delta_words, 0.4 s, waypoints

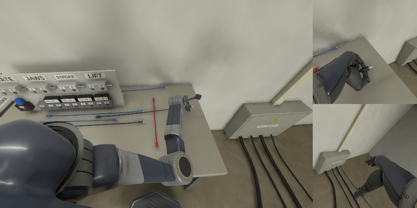R 633 289 152, 30 94 17, 81 -34 47, 96, tips 15 -12 123, 21 106 124, 4 106 125, -13 107 122, -28 104 102. L 211 615 518, 47 88 0, -3 1 -100, 1, tips 18 -35 105, 18 -58 107, 6 -43 69, -9 -40 61, -21 -40 56. Base. Head 25 48. Camera 1514, 0 74 67, 100 0 0

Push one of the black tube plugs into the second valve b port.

R right 0t500500500i500500500m500500500r500500500 L left 30 up 95 near 7 ccw 6 tipright 5 close 1t502484491i504517490m500500495r500499496l500499497 B500500500
